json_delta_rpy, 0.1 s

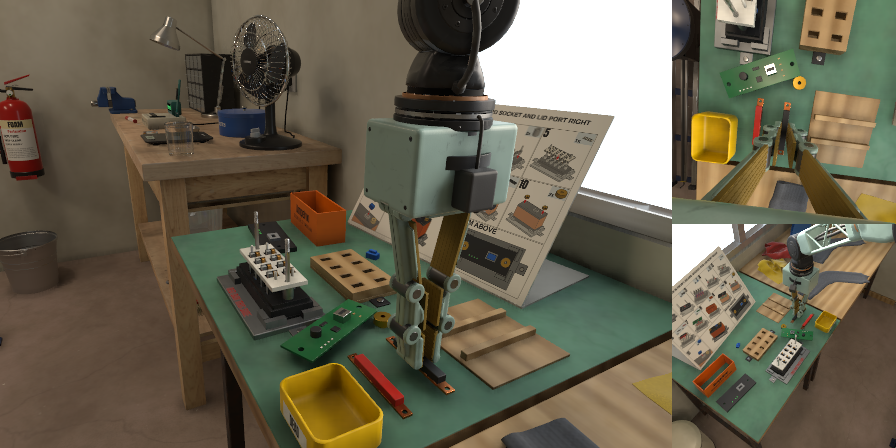R 907 -414 38, 0 0 -100, 100 0 0, 11. Camera 620 -736 325, 46 82 -34, 88 -48 2

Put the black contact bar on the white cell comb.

{"arm": {"position": {"x": 0.3, "y": 0.9, "z": 10.5}, "grip": 0.00}}
